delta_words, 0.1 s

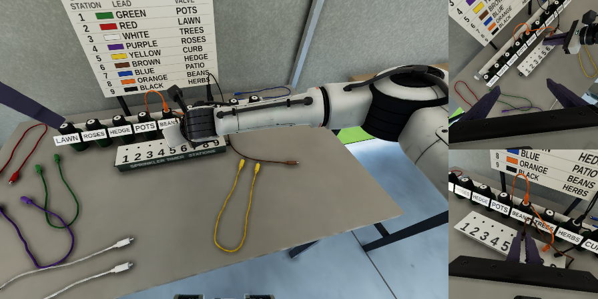R -137 413 418, -38 69 61, 85 0 53, 12. L -367 216 281, 15 94 31, 90 0 -44, 128. Base. Head 0 50. Camera 494, 0 76 64, 100 0 0

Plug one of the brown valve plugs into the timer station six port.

R right 1 down 4 near 1 close 12 E501500
